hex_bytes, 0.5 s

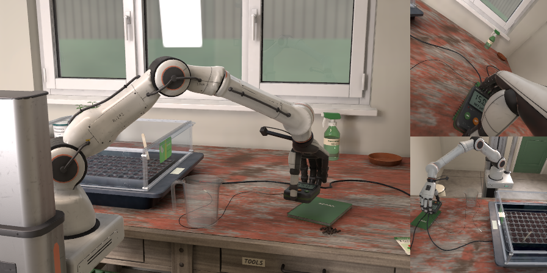R 312 530 1569, -2 100 0, 47 1 88, 123, tips 22 -5 177, 30 138 178, 6 139 178, -18 139 172, -39 132 153. Camera 628, 0 22 98, 100 1 0

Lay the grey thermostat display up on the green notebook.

65E9C78E17FD7F490834F800800800800800800800800800800800800800800800
